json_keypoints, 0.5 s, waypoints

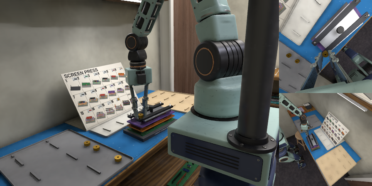R 356 -51 123, 0 0 -100, -59 -81 0, 23. Base. Camera -140 562 430, 60 -75 -28, -79 -62 -5
{"arm": {"points": [356.0, -51.7, 242.6, 369.0, -33.9, 122.6, 343.4, -68.8, 122.5]}, "base": [0.0, 0.0, 0.000]}

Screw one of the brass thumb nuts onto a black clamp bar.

{"arm": {"points": [356.4, -51.3, 239.9, 362.6, -42.8, 119.9, 350.4, -59.2, 119.9]}, "base": [0.0, -0.1, 0.000]}
